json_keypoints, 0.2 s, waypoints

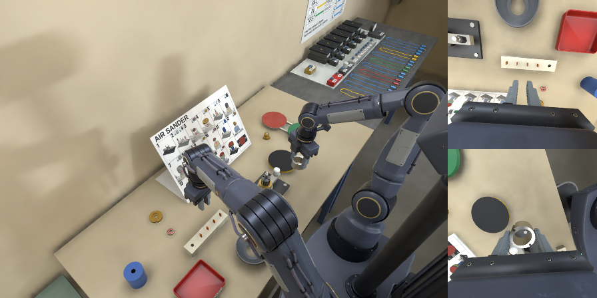R 347 -249 127, 0 0 -100, -93 38 0, 49. L 488 133 151, 0 0 -100, 1 100 0, 17. Base. Camera 89 508 969, 44 -54 -72, -77 -63 -1
{"right": {"points": [347.1, -248.9, 247.3, 379.2, -262.0, 127.3, 315.1, -236.0, 127.2]}, "left": {"points": [487.9, 133.5, 271.1, 488.1, 151.6, 151.0, 487.6, 114.5, 151.2]}, "base": [0.0, 0.0, 0.000]}

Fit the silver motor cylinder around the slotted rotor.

{"right": {"points": [365.7, -206.7, 273.1, 391.5, -220.2, 153.1, 339.8, -193.5, 153.1]}}
